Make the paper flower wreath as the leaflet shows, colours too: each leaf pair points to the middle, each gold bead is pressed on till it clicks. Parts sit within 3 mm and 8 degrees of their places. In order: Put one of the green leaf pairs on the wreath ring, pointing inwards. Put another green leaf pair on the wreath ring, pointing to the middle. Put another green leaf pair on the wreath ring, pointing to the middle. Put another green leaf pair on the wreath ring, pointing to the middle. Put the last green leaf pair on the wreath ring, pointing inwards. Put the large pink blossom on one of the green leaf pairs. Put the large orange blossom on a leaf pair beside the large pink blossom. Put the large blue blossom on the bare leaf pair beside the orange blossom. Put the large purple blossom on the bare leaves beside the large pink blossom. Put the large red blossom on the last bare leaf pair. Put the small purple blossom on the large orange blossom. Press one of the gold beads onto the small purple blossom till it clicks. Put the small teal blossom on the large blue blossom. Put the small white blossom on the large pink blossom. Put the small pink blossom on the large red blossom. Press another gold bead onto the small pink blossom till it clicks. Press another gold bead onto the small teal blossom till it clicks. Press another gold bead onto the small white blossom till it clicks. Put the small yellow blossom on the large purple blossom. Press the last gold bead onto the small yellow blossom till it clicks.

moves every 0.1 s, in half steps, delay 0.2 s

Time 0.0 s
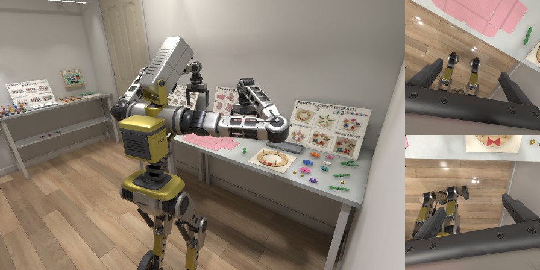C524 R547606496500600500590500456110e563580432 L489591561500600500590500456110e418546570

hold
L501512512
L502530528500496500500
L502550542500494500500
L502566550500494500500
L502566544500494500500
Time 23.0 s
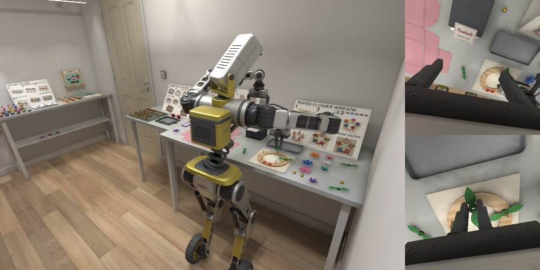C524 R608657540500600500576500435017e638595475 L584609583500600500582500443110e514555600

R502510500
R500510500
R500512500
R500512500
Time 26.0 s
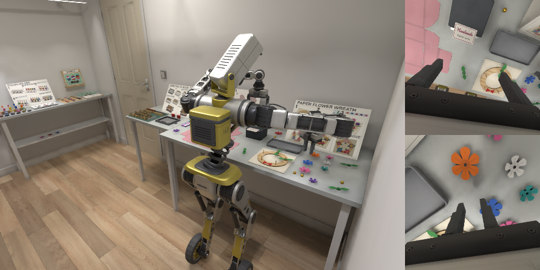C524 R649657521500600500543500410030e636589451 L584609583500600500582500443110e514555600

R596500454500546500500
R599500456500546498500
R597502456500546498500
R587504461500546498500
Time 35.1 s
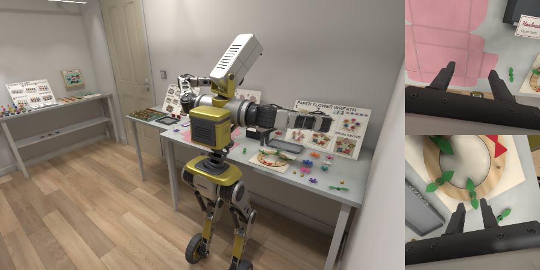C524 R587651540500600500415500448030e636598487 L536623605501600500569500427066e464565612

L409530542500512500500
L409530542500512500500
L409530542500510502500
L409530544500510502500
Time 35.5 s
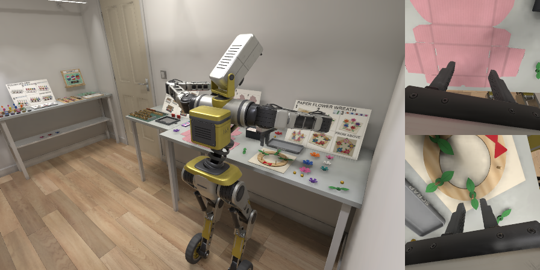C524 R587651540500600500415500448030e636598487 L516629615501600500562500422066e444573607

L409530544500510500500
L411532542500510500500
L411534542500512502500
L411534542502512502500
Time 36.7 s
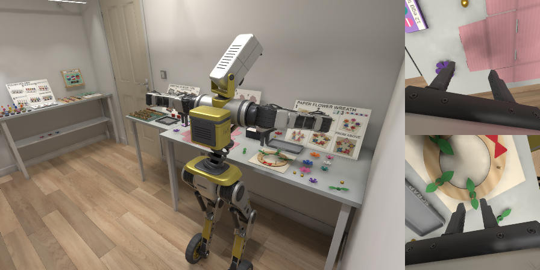C524 R587651540500600500415500448030e636599488 L457652642500600499541499409066e417584584

L450528524500508502500
L467520517502506502500
L485510507
hold
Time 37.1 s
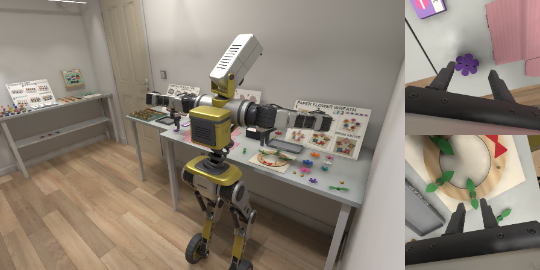C524 R587651540500600500415500448030e636598488 L443659649500600499534499406066e418584584

L500500500
hold
L500504500
L502516504500498500500
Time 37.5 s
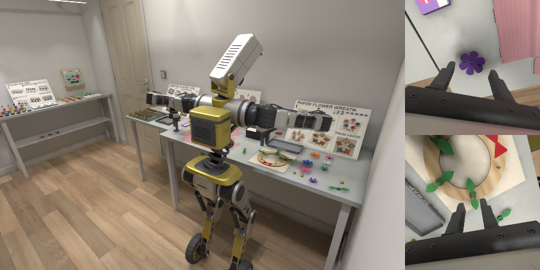C524 R587651540500600500415500448030e636598488 L440661650500600500533500405066e418584585

L504530506
L504530504500498500500
L502524500
L500514500
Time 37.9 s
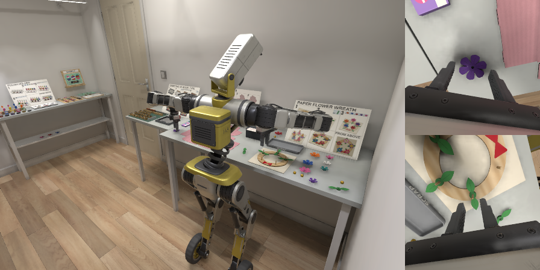C524 R587651540500600500415500448030e636598488 L441665651500600500534500406066e419584586

L500508500
L500504500
hold
hold
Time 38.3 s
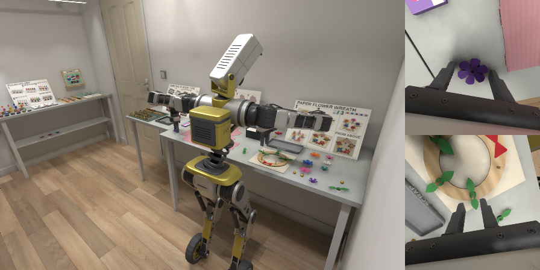C524 R587651540500600500415500448030e636598488 L441668651500600500534500406066e420584588

L500500500500500500479
hold
hold
hold
hold
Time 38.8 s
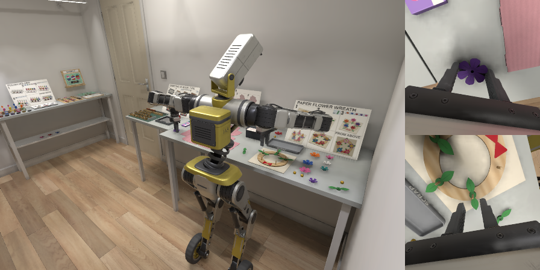C524 R587651540500600500415500448030e636598488 L441668651500600500534500406052e420584588

hold
R500466500 L500462500500500500490
R500438500 L500426500
R500452500 L498420500e486506479
L500436500e493506487
L500462500498500500500e498504494
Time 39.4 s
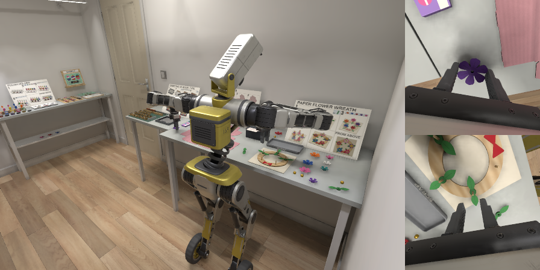C524 R587644540500600500415500448030e637595488 L441660651500600501534501406052e418584585

hold
hold
hold
B499500499
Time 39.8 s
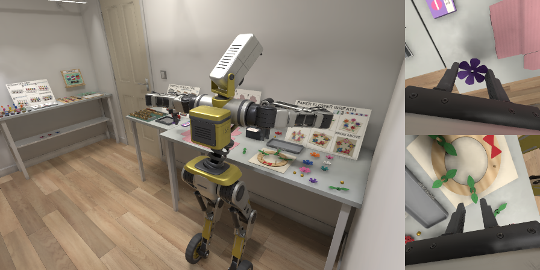C524 R587642540500600500415500448030e637594489 L441651650500600500534500406052e417585583

B497500489
B493500472
R500500498 L504498502 B488500455
B485501446
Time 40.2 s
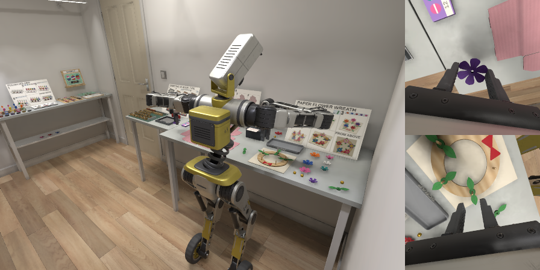C524 R587642538500600500413500450030e636594487 L444651652500600500532500405052e418585584

L502500500 B486501447
R500500500 B489501457
B493500474
R500500500 L498500500
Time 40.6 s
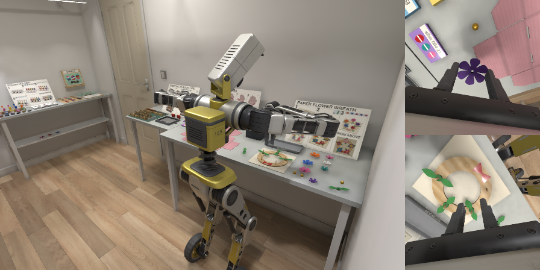C524 R589642521500600500407500464030e630594464 L465651656500600500517500401052e428585594

L496500498
R500500502
hold
hold
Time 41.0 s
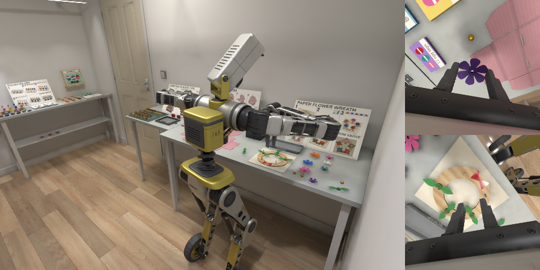C524 R589642518500600500406500467030e627594458 L469651656500600500514500401052e432585596

hold
R487504515500508500500
R471510533500516500500
R456518550500524500500
R449522560500530500500
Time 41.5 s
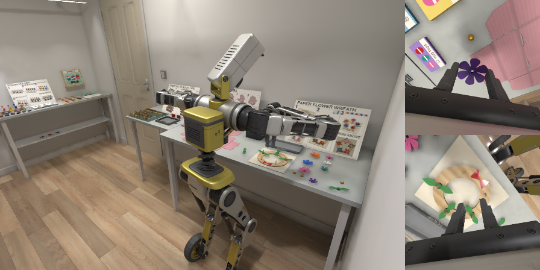C524 R588643520500600500405500469030e627594460 L469651656500600500514500401052e431585596

R443526567500534500500
R440528571502534500500
R440532569502534500500
R441536567500534500500
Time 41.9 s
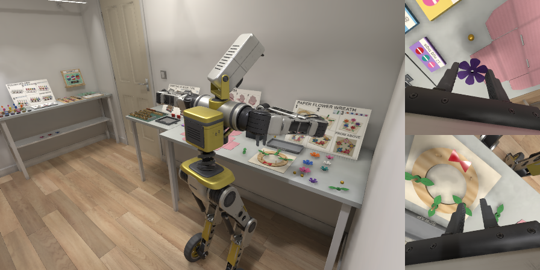C524 R577647532500600499401500490030e623599477 L469651656500600500514500401052e431585596

R447538561500534500500
R456538552502532500500
R469532537502524500500
R480524524502516500500
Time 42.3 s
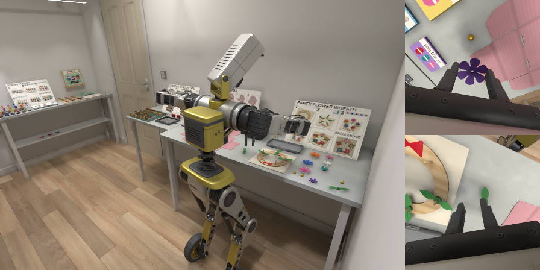C524 R564655547500600499401500516030e613605495 L469651656500600500514500401052e431585596

R491514511502508500500
hold
hold
hold
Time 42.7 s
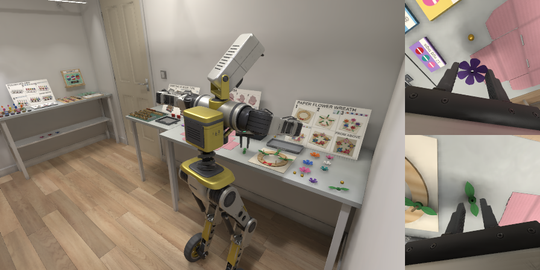C524 R559661553500600500404500529030e608608500 L469651656500600500514500401052e431585596

hold
R502518502
R502534504
R502534502
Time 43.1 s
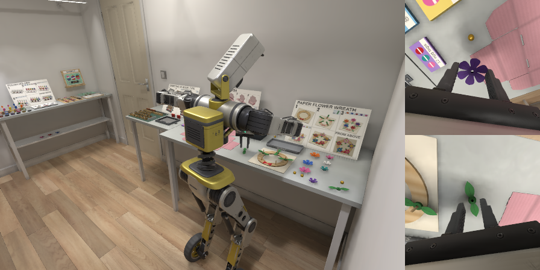C524 R559661553500600500404500529030e608608499 L469651656500600500514500401052e431585596

R500526500
R502516500
R500508500
hold
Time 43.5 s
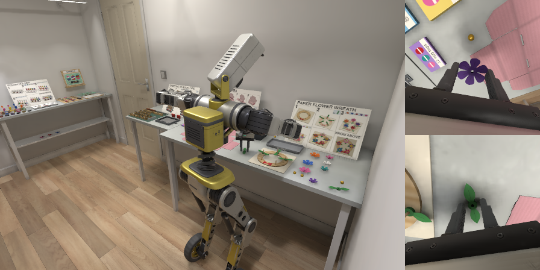C524 R560668553500600500404500529030e607611499 L469651656500600500514500401052e431585596

hold
R500500500500500500481
hold
hold
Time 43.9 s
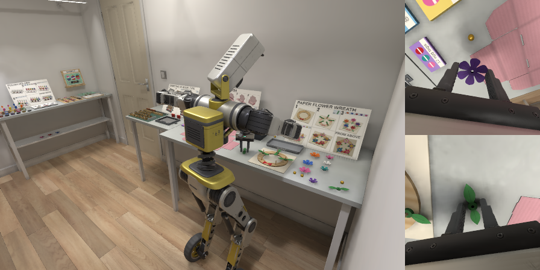C524 R560668553500600500404500529030e607611499 L469651656500600500514500401052e431585596

hold
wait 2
R500478500500500500490
R505456494
R522448472500498500500
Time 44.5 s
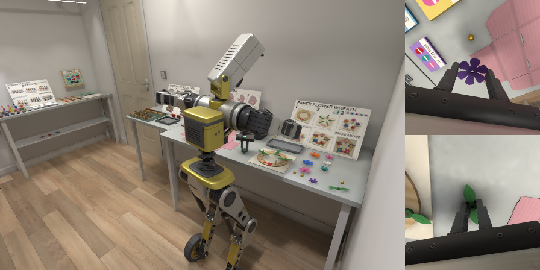C524 R560668553500600500404500529017e607611499 L469651656500600500514500401052e431585596

R542454446500494500500
R556472427500492502500
R561490417498490502500
R563498414498488500500
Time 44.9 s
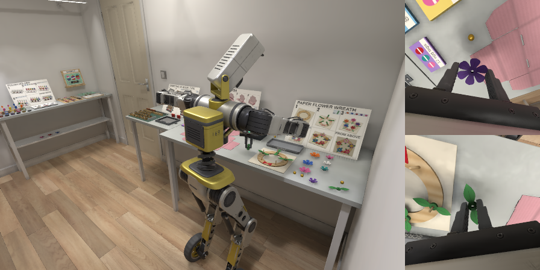C524 R566657545500600501403500526017e613607493 L469651656500600500514500401052e431585596

R565500414498488498500
R565500414498488500500
R563500416498488500500
R558502423500490500500
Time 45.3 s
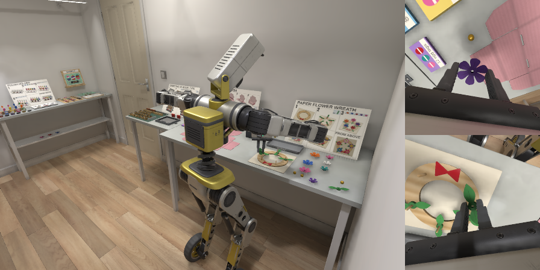C524 R580657526500600500402500518017e623604471 L469651656500600500514500401052e431585596

R550502432500490500500
R540502448498492500500
R527502466498494500500
R515502483
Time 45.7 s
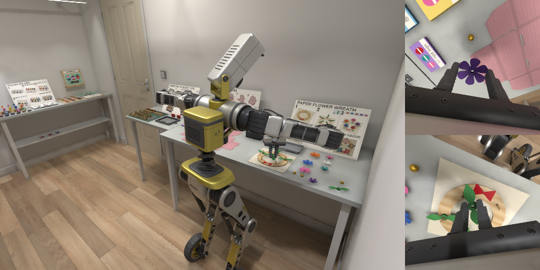C524 R592657510500600500400500510017e625600448 L469651656500600500514500401052e431585596

hold
hold
R500500500
hold
R500504500
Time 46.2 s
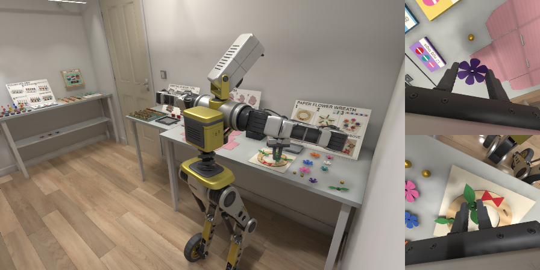C524 R595657507500600500400500508017e625598441 L469651656500600500514500401052e431585596

R498508502
R498510502
R500510500
R500512500
R500512500
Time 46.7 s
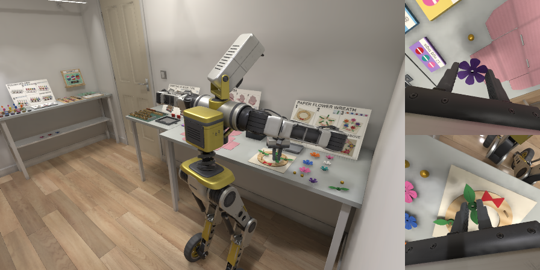C524 R595659507500600500400500508017e625599442 L469651656500600500514500401052e431585596

R500510500
R500510500
R500512500
R500512500
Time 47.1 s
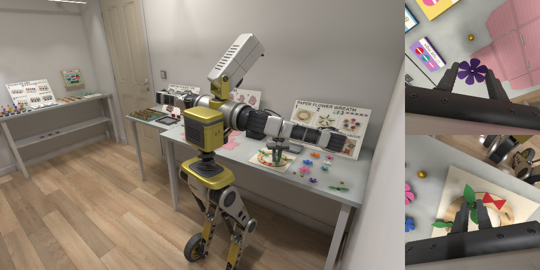C524 R595661507500600500400500508017e624600442 L469651656500600500514500401052e431585596

R500510500
R500510500
R500510500
R500510500502500500515
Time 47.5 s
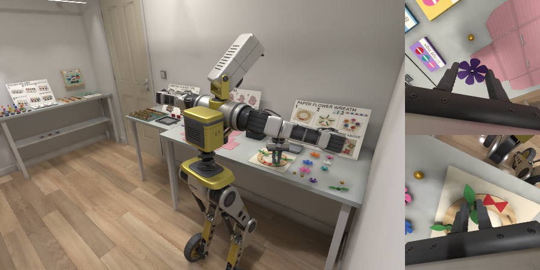C524 R595663507500600500400500508017e624601442 L469651656500600500514500401052e431585596

R500506500502500500513
hold
hold
hold
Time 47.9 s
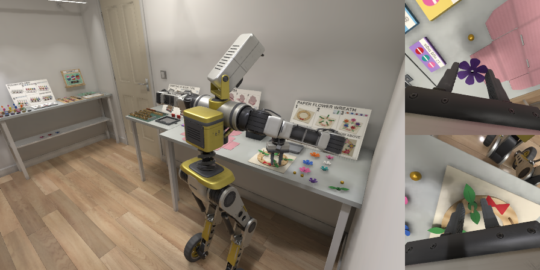C524 R595665507500600500400500508030e624602441 L469651656500600500514500401052e431585596

hold
R500478500
R506458498e506474498
R533460481
R563474463498498500500
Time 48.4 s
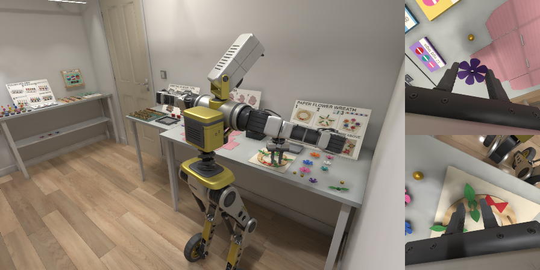C524 R595662507500600501400500508030e624601441 L469651656500600500514500401052e431585596

R580488449500486500500
R586496443500472500500
R585498439500456500500
R583500435500444500500
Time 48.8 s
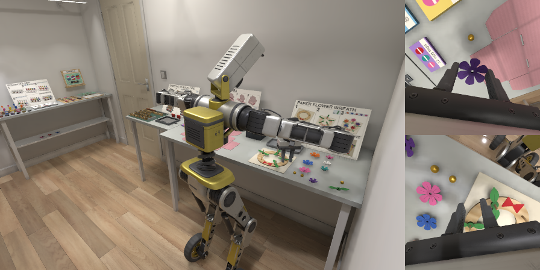C524 R609657498500600500400500500030e622594430 L469651656500600500514500401052e431585596

R578500429500440498500
R574500426500440498500
R572500424500440500500
R568500420500440500500
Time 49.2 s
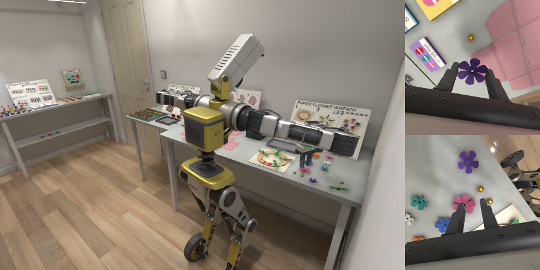C524 R627657484500600500408500461030e615589415 L469651656500600500514500401052e431585596

R563500418500438500500
R559502417498438500500
R552504421498440498500
R544508430500442498500
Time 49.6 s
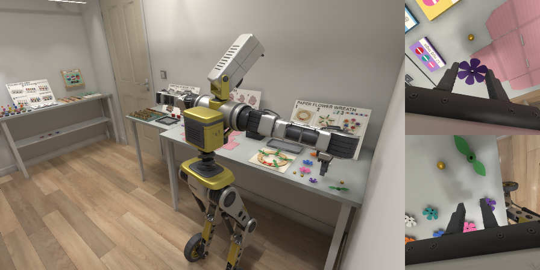C524 R641657466499600500434500425030e608585405 L469651656500600500514500401052e431585596

R530512449500452500500
R519516468500468500500
R509512485500484500500
hold
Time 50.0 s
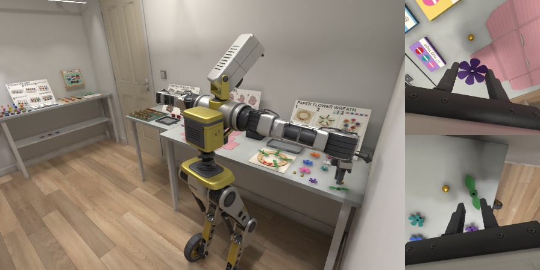C524 R650659453500600500467500405030e604583401 L469651656500600500514500401052e431585596

hold
R500500500
R500502500
R502518500
R504534500498498500500
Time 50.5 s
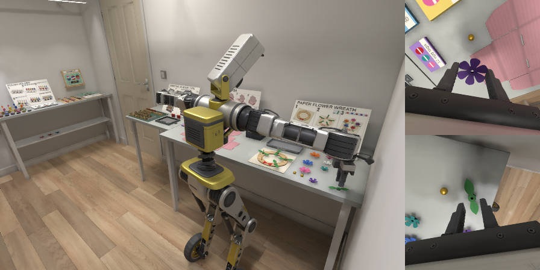C524 R650660452500600500472500404030e604583401 L469651656500600500514500401052e431585596

R502534500
R500526502
R500516500
R500508500
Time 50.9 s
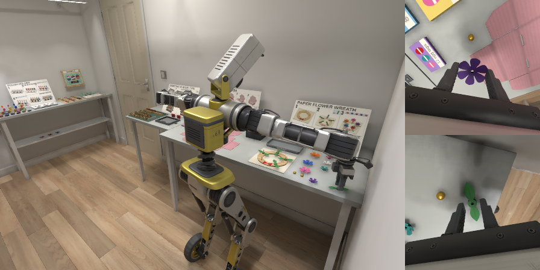C524 R651667452500600500472499404030e605584403 L469651656500600500514500401052e431585596

hold
hold
R500500500502500500481
hold
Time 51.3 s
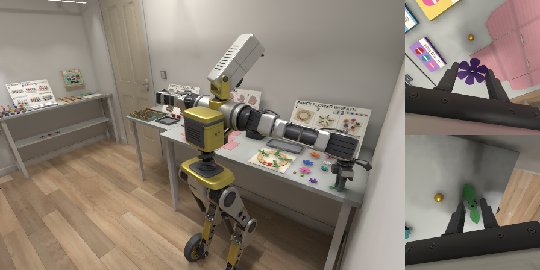C524 R651668452500600499472499404030e606585403 L469651656500600500514500401052e431585596

hold
hold
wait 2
R500478500500500500490
R497456506
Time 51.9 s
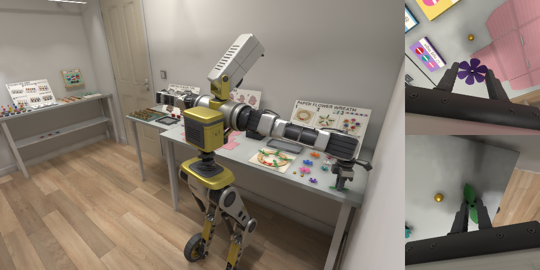C524 R651668452500600500472500404017e606585403 L469651656500600500514500401052e431585596

R480450528
R462456553
R450472570498496500500
R440488579498492500500
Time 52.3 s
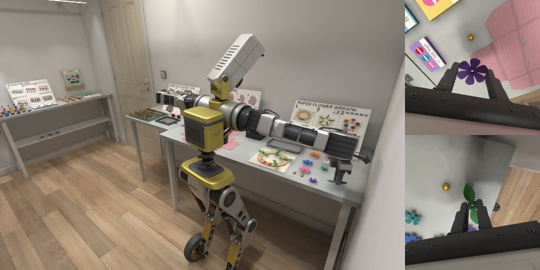C524 R648660456500600500472500404017e605583402 L469651656500600500514500401052e431585596

R436498580500488500500
R434500580502484502500e531512534
R432502578500482502500e533512539
R430500576500482500500e536514551
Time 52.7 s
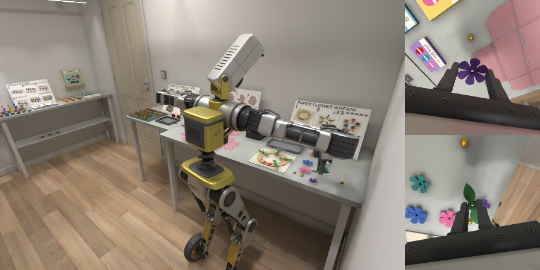C524 R635657473500600500479500402017e609586406 L469651656500600500514500401052e431585596

R428502574500484500500e537514553
R428500572500484500500e535522559
R426500570500482502500e534526565
R423500569500482502500e532522576
